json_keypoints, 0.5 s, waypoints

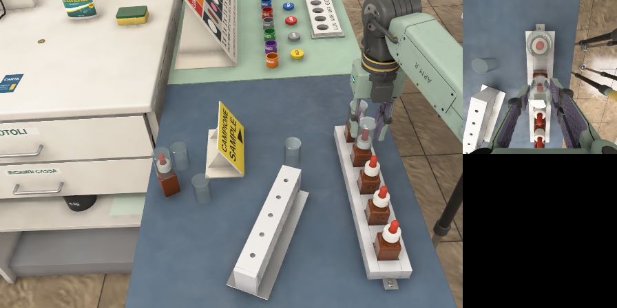R 467 7 125, 1 0 -100, -100 2 0, 35. Base. Camera 697 639 715, 5 -70 -71, -100 1 -8
{"arm": {"points": [466.1, 6.1, 244.6, 494.4, 6.1, 124.7, 439.0, 7.0, 124.5]}, "base": [0.0, 0.0, 0.000]}

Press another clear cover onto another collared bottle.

{"arm": {"points": [466.7, 5.5, 239.9, 490.2, 5.6, 120.0, 444.4, 6.3, 119.8]}}
